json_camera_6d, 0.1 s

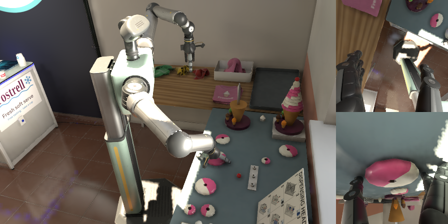R 268 257 1574, 34 41 84, -86 -21 46, 126, tips 0 -77 144, 23 100 131, 0 75 147, -23 102 129. L 141 -302 1775, 9 83 55, -2 56 -83, 126, tips 0 76 145, 23 -74 147, 0 -74 147, -23 -74 147. Base. Camera 1902, -10 -83 -55
{"right": {"position": [0.268, 0.257, 1.574], "rotation": [-0.367, 0.886, -0.285, -0.864, -0.211, 0.457], "gripper": 0.126, "thumb": [0.000, -0.077, 0.144], "index": [0.023, 0.100, 0.131], "middle": [0.000, 0.075, 0.147], "ring": [-0.023, 0.102, 0.129]}, "left": {"position": [0.141, -0.302, 1.775], "rotation": [0.995, -0.066, -0.070, -0.021, 0.556, -0.831], "gripper": 0.126, "thumb": [0.000, 0.076, 0.145], "index": [0.023, -0.074, 0.147], "middle": [0.000, -0.074, 0.147], "ring": [-0.023, -0.074, 0.147]}, "base": [0.000, 0.000, 0.000]}

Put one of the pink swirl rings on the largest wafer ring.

{"right": {"position": [0.268, 0.260, 1.575], "rotation": [-0.370, 0.884, -0.286, -0.865, -0.215, 0.453], "gripper": 0.126, "thumb": [0.000, -0.075, 0.145], "index": [0.023, 0.104, 0.128], "middle": [0.000, 0.073, 0.147], "ring": [-0.023, 0.103, 0.129]}, "left": {"position": [0.142, -0.302, 1.775], "rotation": [0.995, -0.066, -0.069, -0.021, 0.555, -0.831], "gripper": 0.126, "thumb": [0.000, 0.076, 0.145], "index": [0.023, -0.074, 0.147], "middle": [0.000, -0.074, 0.147], "ring": [-0.023, -0.074, 0.147]}, "base": [0.000, 0.000, 0.000]}
